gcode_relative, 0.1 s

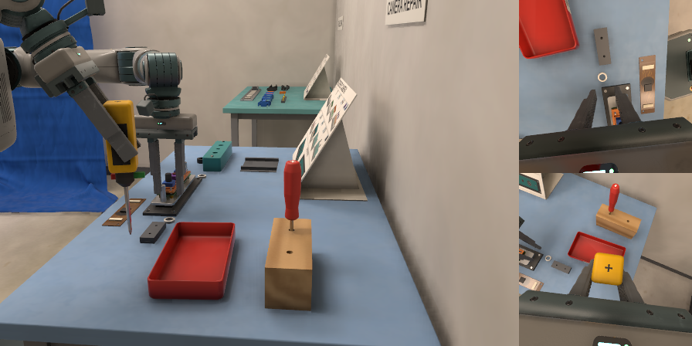R 552 -502 232, 52 4 -86, 8 -100 0, 42. L 577 -233 71, -1 1 -100, -98 19 1, 40. Camera 695 -1205 402, 8 95 -30, 100 -9 0

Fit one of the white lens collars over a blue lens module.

T1 G91 G1 X0.0 Y0.0 Z0.0 A0.0 B0.0 C0.0 S32.0
T2 G91 G1 X-0.3 Y-2.7 Z-5.9
